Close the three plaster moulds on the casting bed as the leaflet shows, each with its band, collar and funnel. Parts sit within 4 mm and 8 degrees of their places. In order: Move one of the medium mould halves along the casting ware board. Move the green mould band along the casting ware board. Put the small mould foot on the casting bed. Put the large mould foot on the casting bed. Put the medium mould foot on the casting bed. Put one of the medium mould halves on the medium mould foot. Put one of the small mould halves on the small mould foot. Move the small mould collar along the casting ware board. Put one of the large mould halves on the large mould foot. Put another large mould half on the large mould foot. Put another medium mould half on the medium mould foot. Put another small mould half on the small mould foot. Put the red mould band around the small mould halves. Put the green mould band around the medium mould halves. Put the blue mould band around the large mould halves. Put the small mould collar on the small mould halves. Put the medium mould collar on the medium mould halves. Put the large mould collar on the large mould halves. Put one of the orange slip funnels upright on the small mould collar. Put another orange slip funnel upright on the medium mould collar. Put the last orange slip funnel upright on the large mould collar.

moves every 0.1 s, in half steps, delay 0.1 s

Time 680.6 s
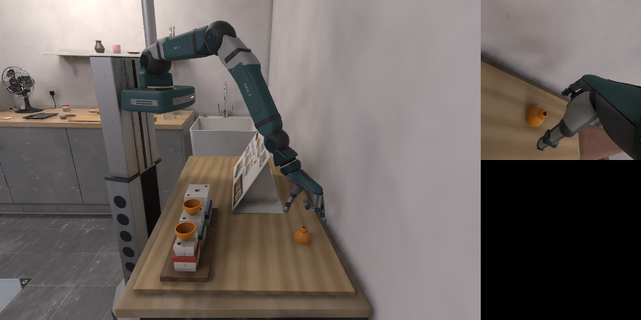C521 R551605413493599485590500457069t516488623i516601625m506544576e485483463

Rt499502501i499500500m500500499
Rt499517501i499489500
R500502500
R500504500t500513500i500490499
Rt500511500i500490500
R499504501t500515500i500488500
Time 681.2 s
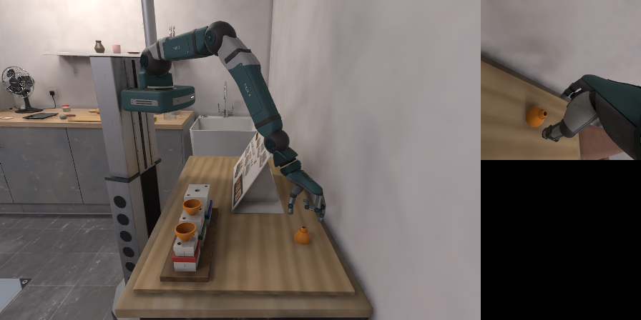C521 R551606413493599485590500457047t515504624i515590625m506544574e485484463

Rt500515500i500487500
R500504500t500511500i500488500
Rt500509500i500489500
R500504500i500495500
Rt500502500i500496500
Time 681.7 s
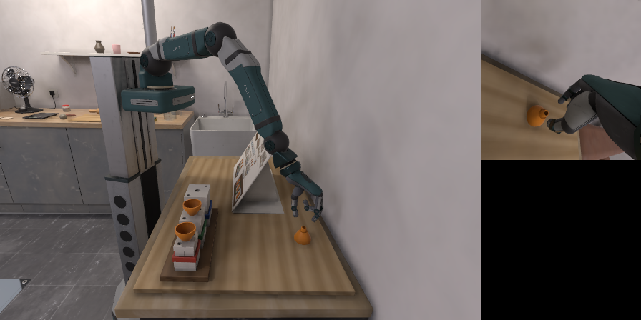C521 R551607413492599485590500457021t515521624i515572626m506544574e485485463

Rt500499500
Rt501503499i501493499m500500499
Rt501500500i500499500m499500500
R500510500t501505499i501496499m500500499
R499528499t500500501i499502500m500500501
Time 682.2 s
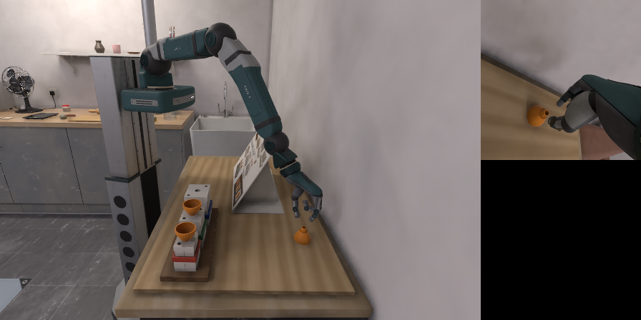C521 R551607413493599485590500457014t515525624i516566625m506544574e485485463

R500538497
R500538500
R500528500
R499520501
R500510500
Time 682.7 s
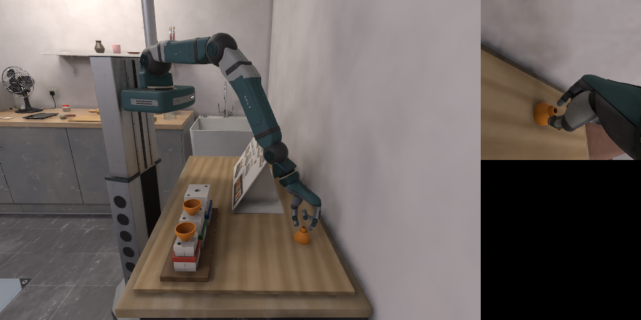C521 R551615413492599485590500457015t515525625i515568625m506544575e486492463

hold
R500500500
hold
Rt500503499
Rt500507499i500496500
R501502499
Ri500496500
